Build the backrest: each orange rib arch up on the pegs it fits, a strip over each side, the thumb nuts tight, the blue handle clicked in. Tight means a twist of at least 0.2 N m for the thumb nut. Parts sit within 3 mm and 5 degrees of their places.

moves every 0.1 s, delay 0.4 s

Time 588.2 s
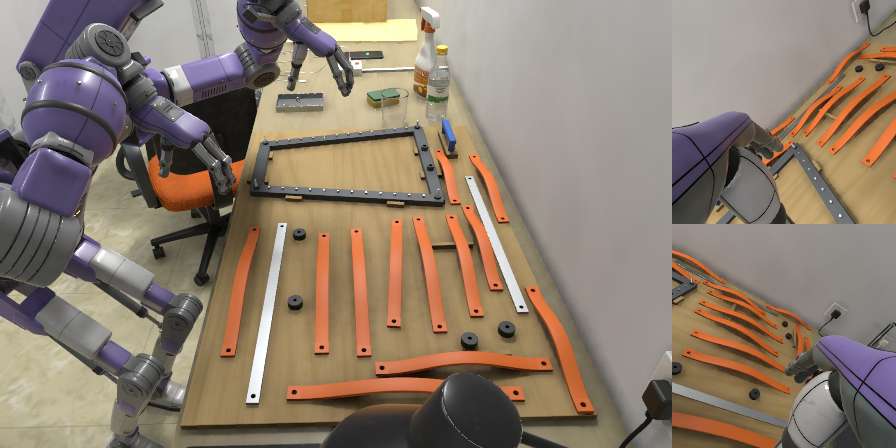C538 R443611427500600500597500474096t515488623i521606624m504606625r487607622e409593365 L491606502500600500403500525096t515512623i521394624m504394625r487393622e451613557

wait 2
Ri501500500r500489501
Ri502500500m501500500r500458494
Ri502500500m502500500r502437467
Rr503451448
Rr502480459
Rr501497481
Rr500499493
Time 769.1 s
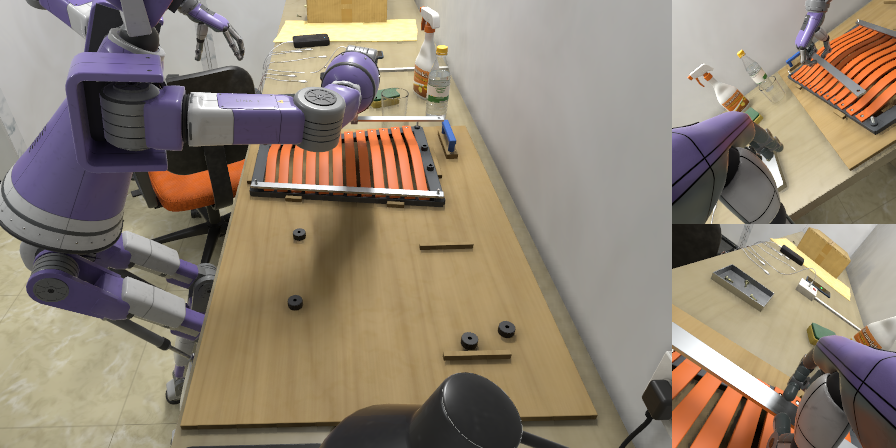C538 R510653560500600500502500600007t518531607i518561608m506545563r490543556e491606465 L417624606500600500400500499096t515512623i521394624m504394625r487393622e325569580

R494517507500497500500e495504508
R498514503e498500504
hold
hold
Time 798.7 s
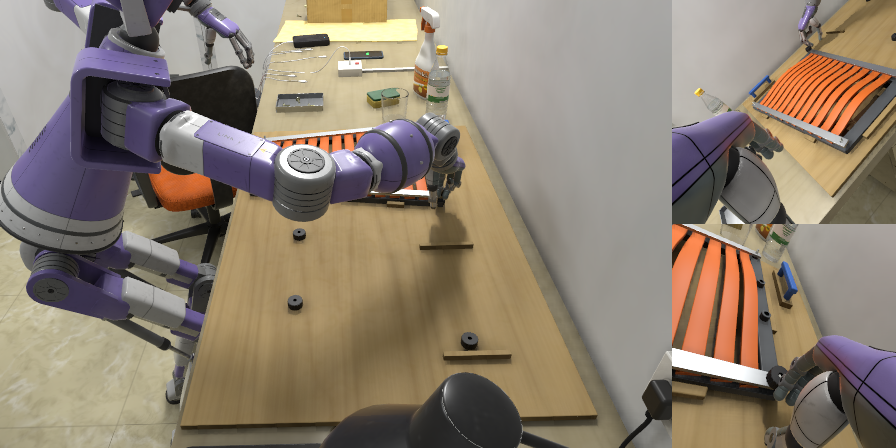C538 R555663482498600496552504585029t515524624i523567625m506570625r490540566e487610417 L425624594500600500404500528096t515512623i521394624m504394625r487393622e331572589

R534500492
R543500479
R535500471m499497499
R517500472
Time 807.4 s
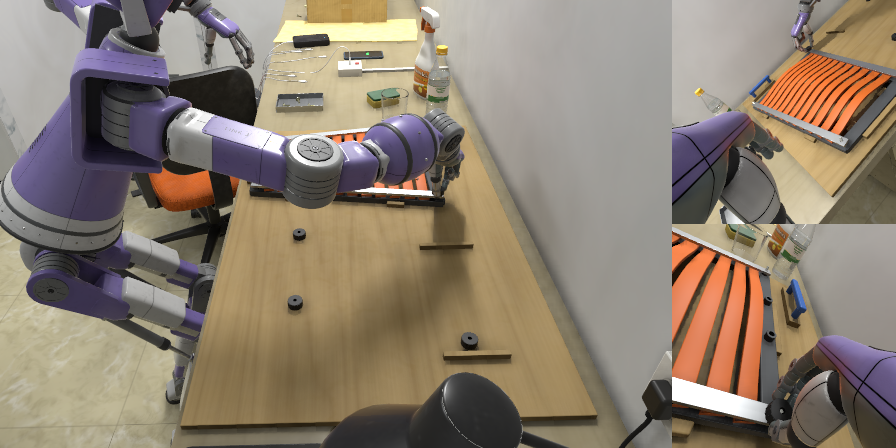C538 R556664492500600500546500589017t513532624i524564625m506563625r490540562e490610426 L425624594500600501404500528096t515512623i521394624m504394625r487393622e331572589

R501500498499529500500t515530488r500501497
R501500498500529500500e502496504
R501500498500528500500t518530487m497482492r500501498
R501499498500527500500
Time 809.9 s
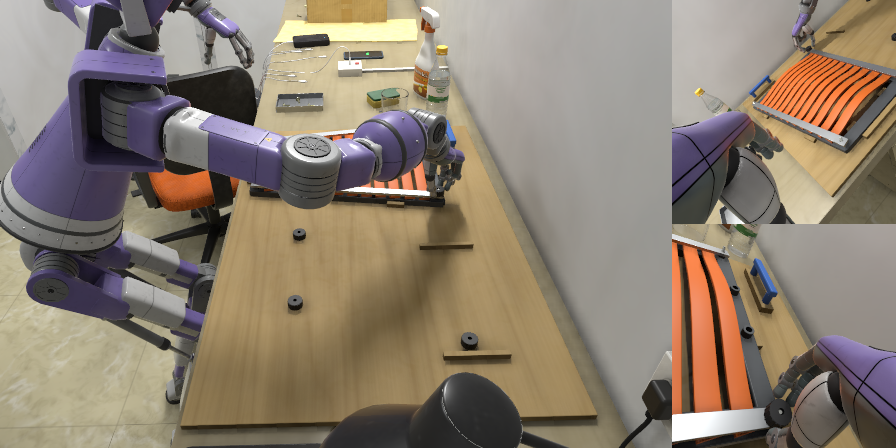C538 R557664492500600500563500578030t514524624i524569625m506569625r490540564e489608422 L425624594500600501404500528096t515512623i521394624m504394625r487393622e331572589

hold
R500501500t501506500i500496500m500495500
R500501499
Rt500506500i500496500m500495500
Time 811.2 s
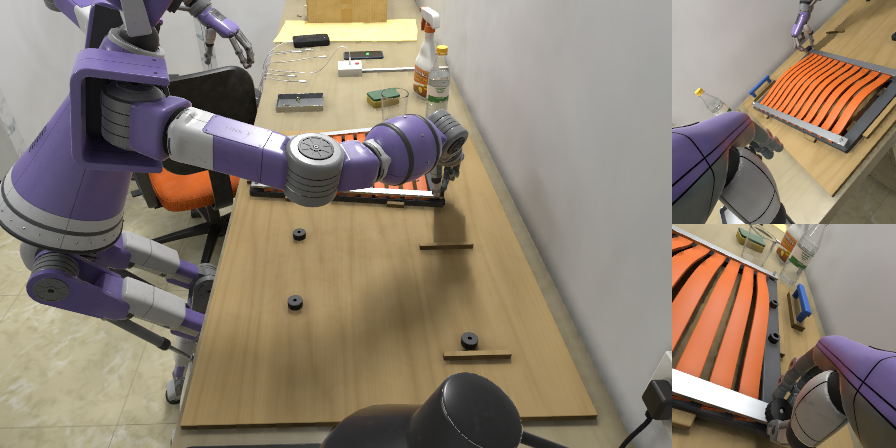C538 R557664492500600500537500593018t515532624i524565625m506564625r490540564e490610427 L425624594500600501404500528096t515512623i521394624m504394625r487393622e331572589

R501500500500517500500t506524491i498489496m499488495
R501500500500518500500t507527489i498487495m499486494r500501497
R501500499500518500500t509529488i498486495m499486494
R501499499500518500500r500501498e500493496
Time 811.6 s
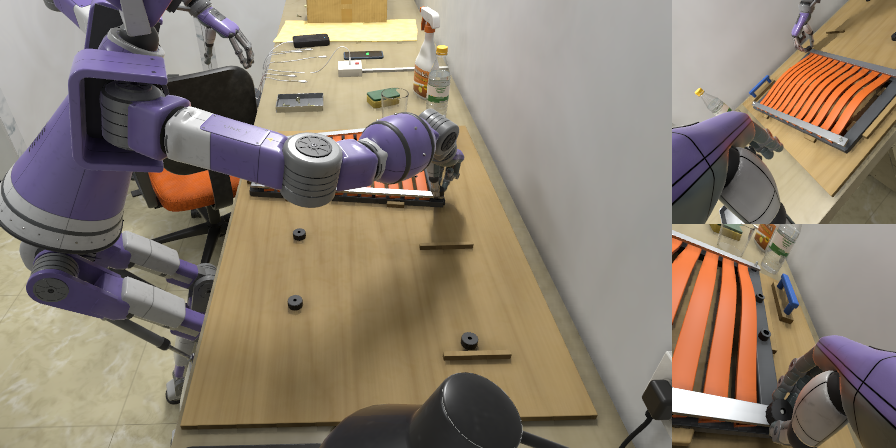C538 R556664492500600500553500585018t512531624i524564625m507564625r490540560e490608424 L425625594500600501404500528096t515512623i521394624m504394625r487393622e331572589

R501499499500517500500t511528489
R501499499500516500500t512528489m499486494r500501499
R501499499500511500500t514528489
hold
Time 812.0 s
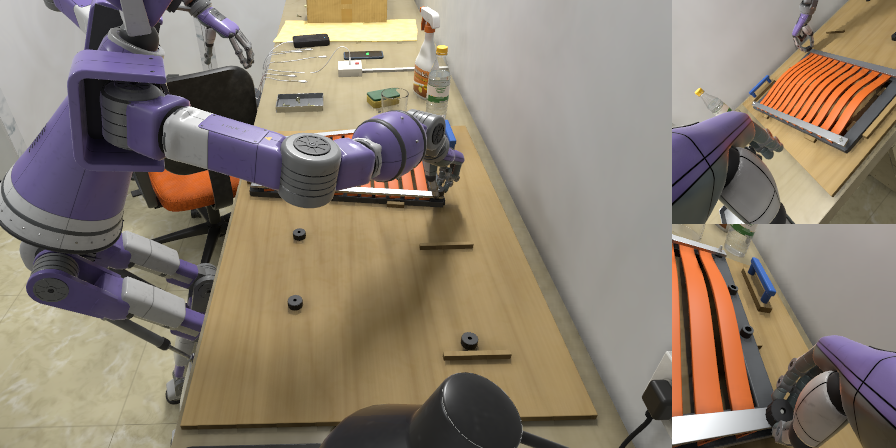C538 R556664492500600500572500569016t510532623i524563625m506564625r490542557e489607421 L425625594500600500404500528096t515512623i521394624m504394625r487393622e331572589

Rt516528488
hold
Rt513522492i497490497m500489495
Rt504507498i499497499m500496498
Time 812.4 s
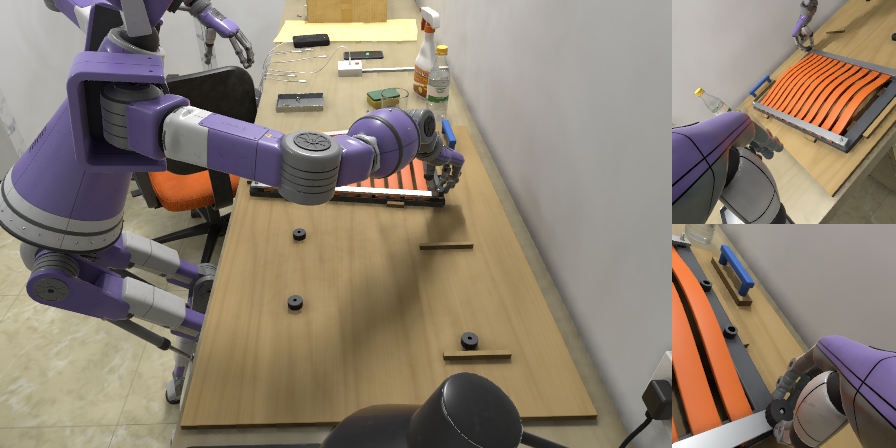C538 R556664492500600501583500556015t508533623i525562624m506564625r490543556e489605421 L425625594500600500404500528096t515512623i521394624m504394625r487393622e331572589

Rt500499500i500501500m500501500
Rt500499500
Rt500498500i500501500m500502500
R500499501t500498500i500502500m500502500
R500499502500496500500t500496500i500504500m500504500
R499500501500482500500t500497500m500502500
R500501500499468500500i500500499
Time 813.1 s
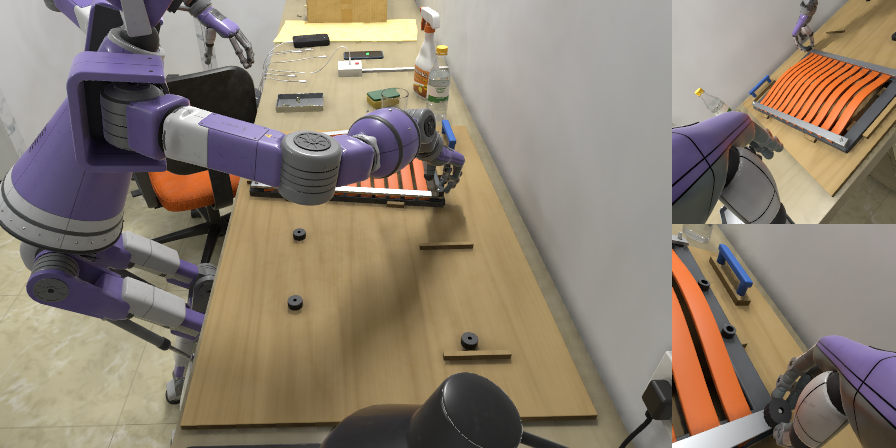C538 R557664492500600501583500555019t508531623i525565625m506565625r490543556e489605421 L425625594500600501404500528096t515512623i521394624m504394625r487393622e331572589

R501500499500461500500t503498500i499499500r500498504
R500500500500461500500t505498500i499500500r500497506
R500500500501472499500t505498501i499501501r500498507
Rt504499501r500500505
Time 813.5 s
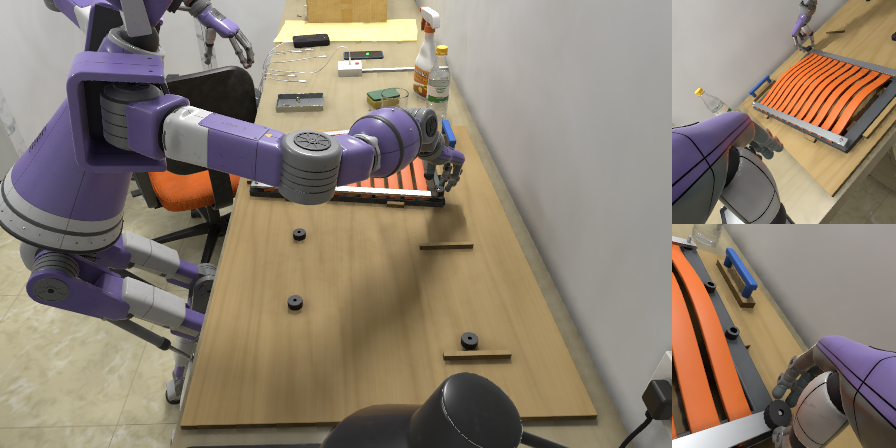C538 R557664492500600500581500559025t508528623i525568625m506568625r490543556e489605421 L425624594500600501404500528096t515512623i521394624m504394625r487393622e331572589

R500500500r500500504
R500500500500500500500
hold
hold
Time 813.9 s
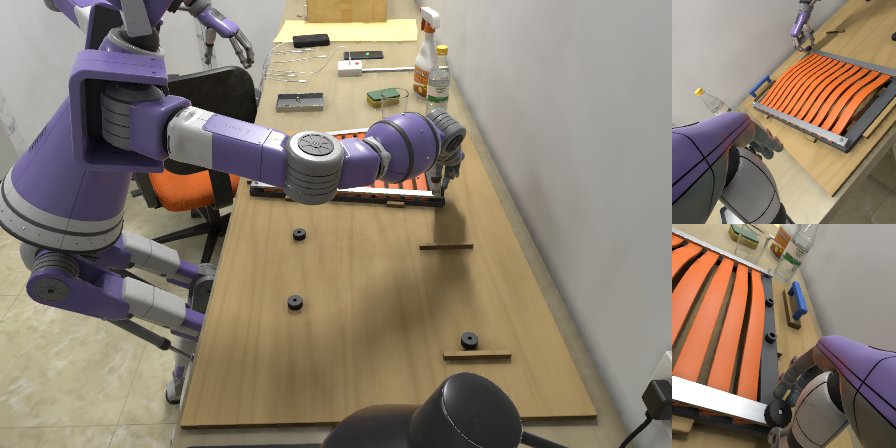C538 R557664492500600500538500592028t512525624i524568625m506568625r490540562e490609426 L425625594500600501404500528096t515512623i521394624m504394625r487393622e331572589

Rt500502500i500498500m500499500
R500501499t500505500i500495500m500496500
Rt500505500i500495500
Rt500505500i500495500m500496500
R500500500499501500500t500501500i500499500m501500500
Rt501511497i499494498m500495498r500500499
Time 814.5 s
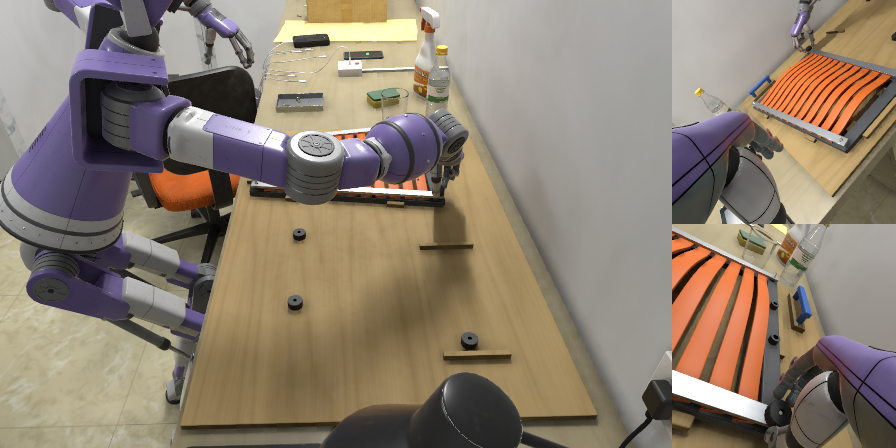C538 R557664492500600501536499593028t515525624i524568625m506568625r490540566e490609427 L425625594500600501404500528096t515512623i521394624m504394625r487393622e331572589

Rt503523492i498488496m499490496r500500497
R500500500500501500500t504530488i497484495m499486494
R500500500501507500500r500500497
R500500500501513500500t503529488i497484494m500486494r500500497
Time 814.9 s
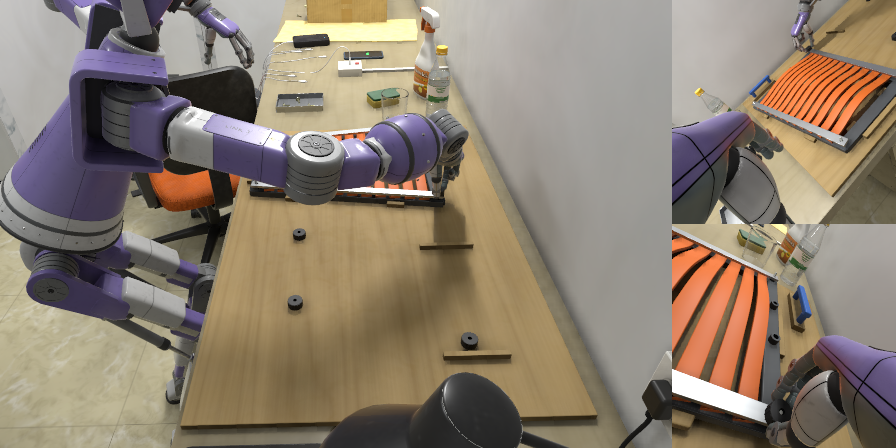C538 R557664492500600500537500593021t515529625i524564626m506565625r490540566e490609427 L425625594500600501404500528096t515512623i521394624m504394625r487393622e331572589

R500500500500517500500e499491489
R500500500500517500500t505529488r500501497
R501500500500517500500
R501500499500517500500t509529488i497486495r500501497
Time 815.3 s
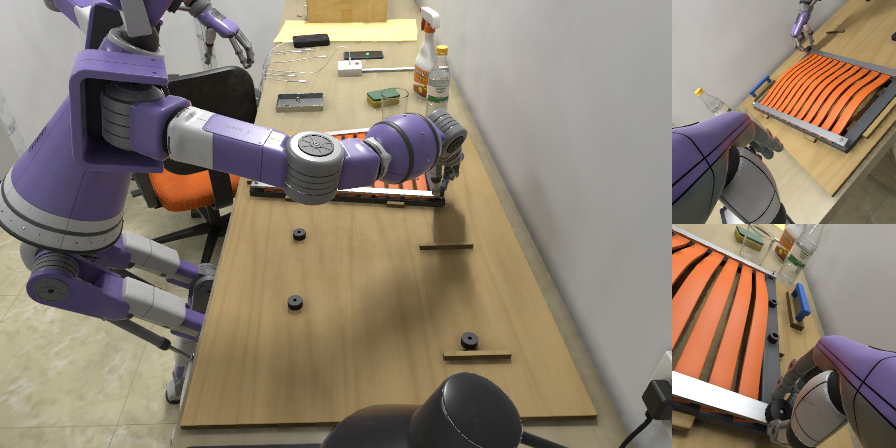C538 R556664492500600500540500592017t515531624i524563626m506563625r490540563e490609426 L425625594500600501404500528096t515512623i521394624m504394625r487393622e331572589

R502499499500518500500
R502499499500518500500t512529488r500501498
R502499498500518500500
R502499498499517500500t515529488i497486495m498485494r500501499
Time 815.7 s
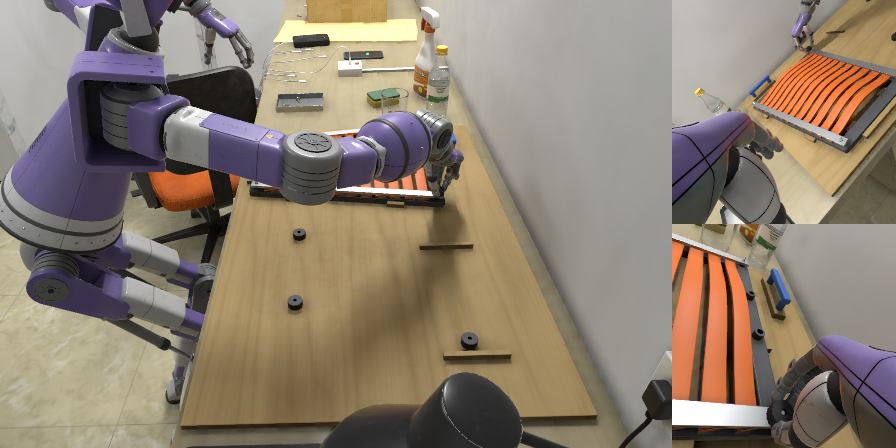C538 R556664493500600501560499580016t510531624i524561625m507564625r490541559e490606422 L425625594500600500404500528096t515512623i521394624m504394625r487393622e331573589

R502499499499511500500
R501499499t516529488r500501499
hold
Rt518529488i496485495
